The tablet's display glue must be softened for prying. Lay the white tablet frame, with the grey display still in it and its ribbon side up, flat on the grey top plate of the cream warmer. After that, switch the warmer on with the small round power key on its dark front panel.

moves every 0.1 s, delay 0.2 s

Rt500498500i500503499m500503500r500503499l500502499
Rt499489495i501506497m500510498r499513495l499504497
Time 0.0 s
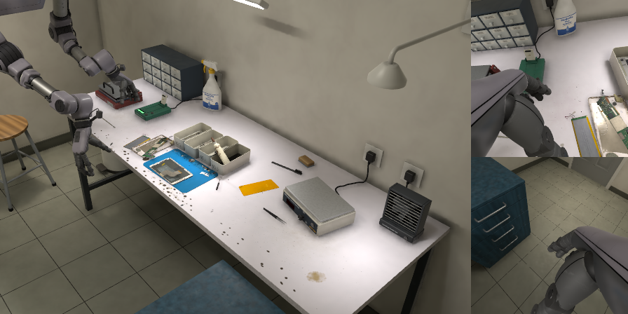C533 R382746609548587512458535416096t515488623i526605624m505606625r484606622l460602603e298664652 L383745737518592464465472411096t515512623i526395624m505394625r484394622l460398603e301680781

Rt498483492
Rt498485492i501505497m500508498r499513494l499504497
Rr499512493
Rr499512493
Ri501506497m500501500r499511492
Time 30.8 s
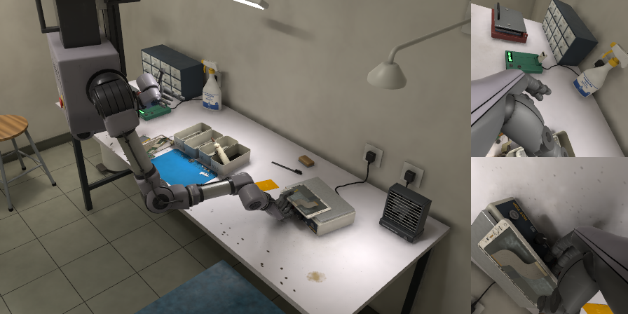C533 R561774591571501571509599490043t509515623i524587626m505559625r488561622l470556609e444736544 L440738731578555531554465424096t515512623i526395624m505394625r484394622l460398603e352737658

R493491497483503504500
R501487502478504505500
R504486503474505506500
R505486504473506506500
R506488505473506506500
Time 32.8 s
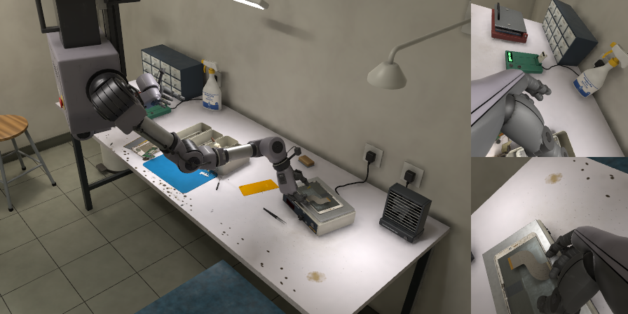C533 R577766598573561531485558420046t509515623i525592626m505559625r488561621l470556609e469718580 L439738731578555531554465424096t515512623i526395624m505394625r484394622l460398603e352737658

hold
hold
R491499491t506504501m500505500r500503500l498509500
R482498479500499501500t506508501i500497500
R479500467502495504500t505510501i499493500r500503500l498508500
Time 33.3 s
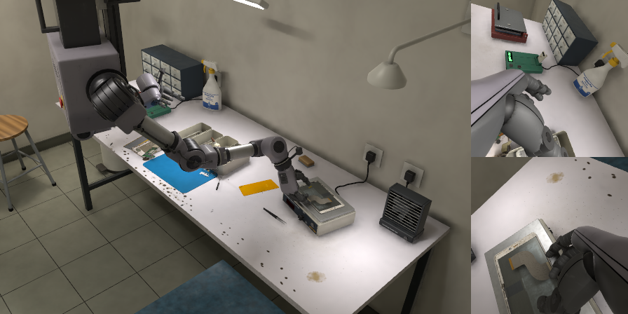C533 R577766598573561531485559420046t509515623i525592626m505559625r488561621l470556609e468719579 L439738731578555531554465424096t515512623i526395624m505394625r484394622l460398603e352737658

R484501461505491506500t502511500i499490500
R491502458508487508500t501506500i499490500
R496505459508485510500t500505500i499490500
R501514462507487509500i499490500
R504522464506490507500t500502500i499489500
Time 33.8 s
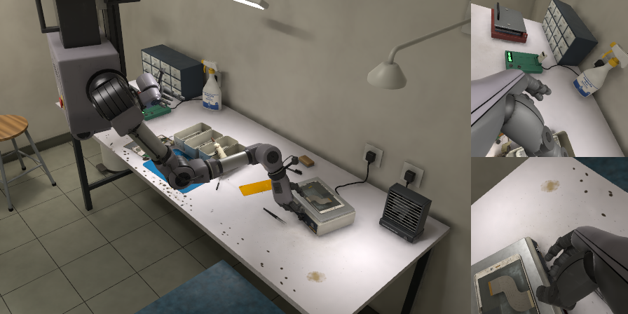C533 R568767580562564545490563423030t515527624i524581626m505564625r488565621l468565609e462728560 L439738731578555530554465424096t515512623i526395624m505394625r484394622l460398603e352737658

R505527471503494504500i499489500
R505524480i499493500
R504515491i500498499
Ri500498499
Ri500498500
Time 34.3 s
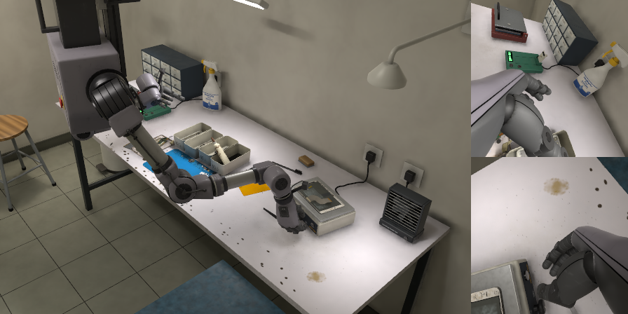C533 R570778566550566556494567426020t515530624i522566626m505564625r488565621l468566609e466727548 L439738731578555530554465424096t515512623i526395624m505394625r484394622l460398603e352737658

hold
hold
Rt515505500i501513501m500505502r500501500
Rt538522492i504538498m500528505r499512503l499505500
Rt549541477i506562485m500559498r496543500l497516500
Rt536554462i506558476m500572482r494560490l492539491
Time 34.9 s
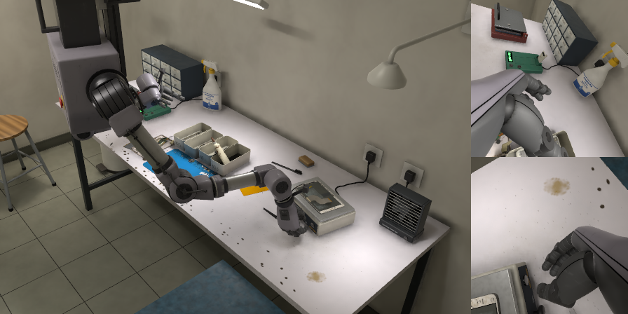C533 R570778566550566556494567426022t523532625i523572626m505567627r488565622l468566609e466727548 L439738731578555531554465424096t515512623i526395624m505394625r484394622l460398603e352737658

Rt503555457i504540475m500559473r494563474l490546480
Rt487538471i502519484m500537476l492534481
Rt491514489i501504496m500516489r499512492l496517487
Rt496500502i499488511m500502497r500501499l498507493
Rt497485510i495459526m500470509r502478514l501495503
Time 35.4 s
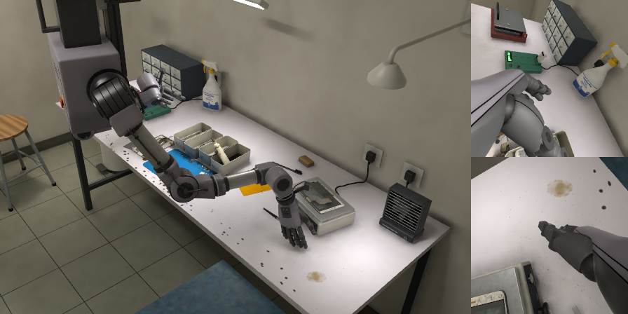C533 R572776567551566555494567426023t560601576i530641600m505639616r480640602l457616592e466726549 L440738731578555531554465424096t515512623i526395624m505394625r484394622l460398603e352737658

Rt488472512i492427525m500422496r507429511l509460515
Rt477459507i492422512m500412465r508405478l515426498
Rt468457497i495444499m500441450r506426451l514430471
Rt474469493i498475496m500480463r502471453l508460457
Rt486483494
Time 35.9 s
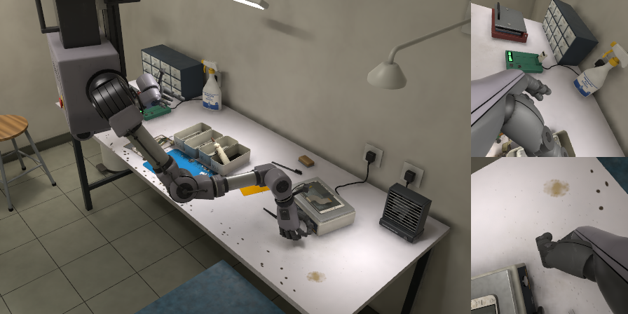C533 R570778567550567555493567426000t542569588i522562628m505552599r488552602l469560598e466727549 L439738731578555531554466424096t515512623i526395624m505394625r484394622l460398603e352737658

R500500500501500500500t493496493i500503501m500499496r500500493
R500501501t492497494i500503501l500500497
R502505501t492497496r500500499
R503511502t493497495i501506503
R504514503t493497497i501509504
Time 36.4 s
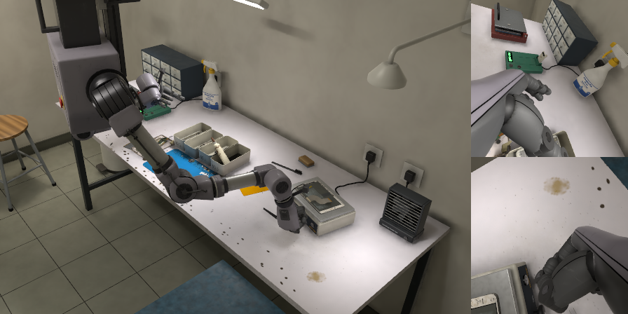C533 R570778566550566556493568427000t530545585i520538621m505543574r489540566l473538560e466726548 L439738731578555531554465424096t515512623i526395624m505394625r484394622l460398603e352737658

R503513503t493498497i501509504
R502508501t493499496
R501503500t498500497i500504501
Rt499500498
Rt499501499i500502501
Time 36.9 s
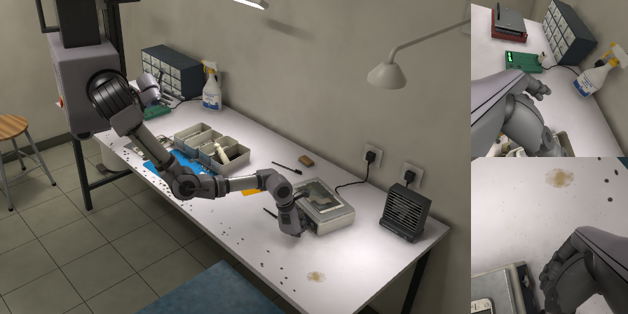C533 R572784567550566556493568427000t523542581i520545624m505543574r489540566l473538560e468725551 L439738731578555531554465424096t515512623i526395624m505394625r484394622l460398603e353737658

hold
R504500503
R509499505
R512498506t499501500i500499500
R510498505
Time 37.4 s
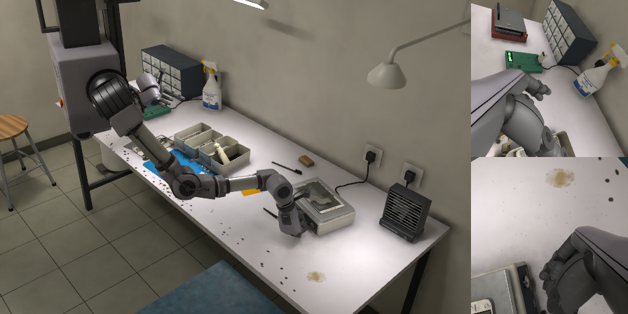C533 R573784568550566556493568427000t522543581i520548625m505543574r489540566l473538560e470724552 L439738731578555531554465424096t515512623i526395624m505394625r484394622l460398603e352737658

R508500505t500501500
R506500504
R504500503
hold
R503499502
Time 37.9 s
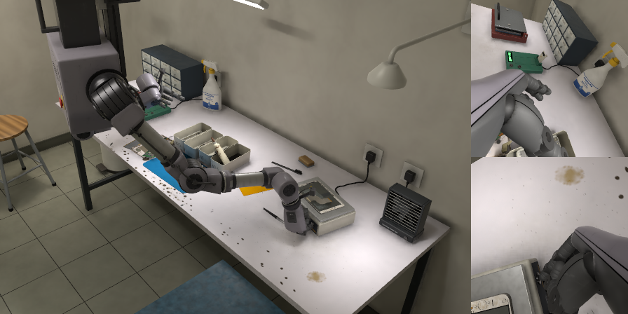C533 R577783570550566556493568427000t521544580i520547624m505543574r489540566l473538560e474721555 L439738731578555531554465424096t515512623i526395624m505394625r484394622l460398603e352737658

hold
hold
R493496496
R482492490
R471483484
